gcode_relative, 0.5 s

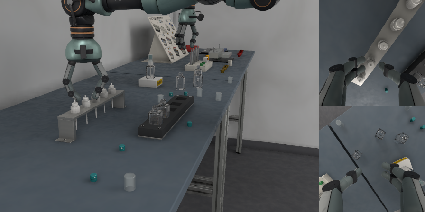R 557 -331 1013, 0 0 -100, 31 95 0, 45, tips 0 -32 145, 12 30 146, -12 30 147. L 579 327 942, 0 0 -100, -79 -61 0, 29, tips 0 24 145, 12 -23 147, -12 -22 147. Base. Camera 20 1018 1164, 43 -86 -28, -90 -44 0

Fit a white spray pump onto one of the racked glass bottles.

T1 G91 G1 X0.0 Y0.0 Z0.0 A0.0 B0.0 C0.0 S44.9
T2 G91 G1 X-0.7 Y0.2 Z-11.0 A0.0 B0.0 C0.0 S29.3
